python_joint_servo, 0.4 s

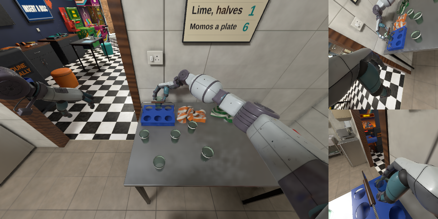R joints 85 22 -69 60 110 -61 -11, 823 45 992, -44 42 -79, 69 72 -1, 49, tips 22 22 154, 30 91 155, 6 92 155. L joints 37 91 -21 123 84 -49 -17, 579 431 1114, 22 20 -95, -70 72 0, 80, tips 21 -7 153, 30 -108 155, 6 -108 154. Torso joints 521. Base. Head 0 43. Camera 168 0 1500, 73 0 -68, 0 -100 0
right.servo_j([1.479, 0.387, -1.203, 1.043, 1.917, -1.066, -0.193])
right.gripper.move(0.049)
right.move_thumb(0.022, 0.022, 0.154)
right.move_index(0.030, 0.091, 0.155)
right.move_middle(0.006, 0.092, 0.155)
left.servo_j([0.653, 1.587, -0.366, 2.143, 1.460, -0.857, -0.292])
left.gripper.move(0.080)
left.move_thumb(0.021, -0.007, 0.153)
left.move_index(0.030, -0.108, 0.155)
left.move_middle(0.006, -0.108, 0.154)
torso.move(0.521)
base.move(0.000, 0.000, 0.000)
head.move(0.000, 0.750)

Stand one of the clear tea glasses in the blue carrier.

right.servo_j([1.476, 0.386, -1.207, 1.040, 1.918, -1.060, -0.199])
right.gripper.move(0.034)
right.move_thumb(0.023, 0.042, 0.150)
right.move_index(0.029, 0.079, 0.152)
right.move_middle(0.006, 0.084, 0.153)
left.servo_j([0.653, 1.588, -0.366, 2.143, 1.461, -0.856, -0.292])
left.move_thumb(0.021, -0.008, 0.153)
left.move_index(0.030, -0.108, 0.154)
